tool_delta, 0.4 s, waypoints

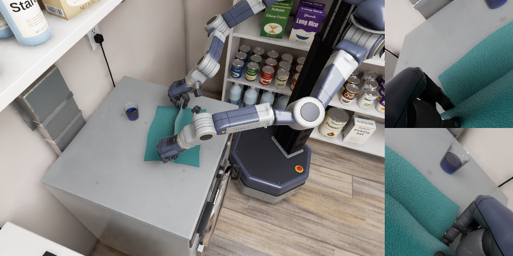R -64 822 761, -2 100 0, -100 -2 7, 5, tips 16 24 124, 18 44 123, 6 44 64, -10 41 57, -22 41 52. L -84 821 509, -2 100 0, 100 2 -7, 0, tips 15 -34 125, 17 -52 126, 6 -44 64, -10 -41 57, -22 -41 52. Camera 845, 0 79 62, 100 0 0

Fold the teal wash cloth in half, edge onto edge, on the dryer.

R498513430478500500495t500507499i501495497m500501499r499502499l500501499 L498487432522500500500t500489497i502510496m500499500r499498499l500499499
